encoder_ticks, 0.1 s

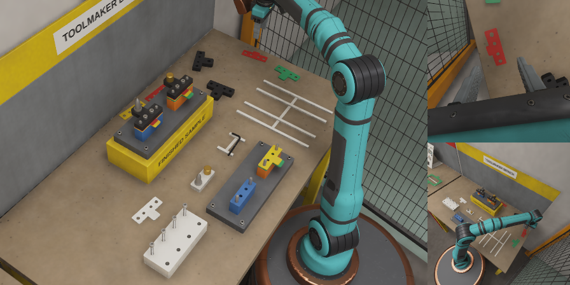R joints 44 9 87 0 84 -41, 561 -479 131, 0 0 -100, 6 100 0, 58. Camera 147 1043 1292, 22 -62 -76, -91 -41 7
2546,2152,3035,2047,3004,1587,58

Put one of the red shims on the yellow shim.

2551,2172,3052,2051,2964,1540,58
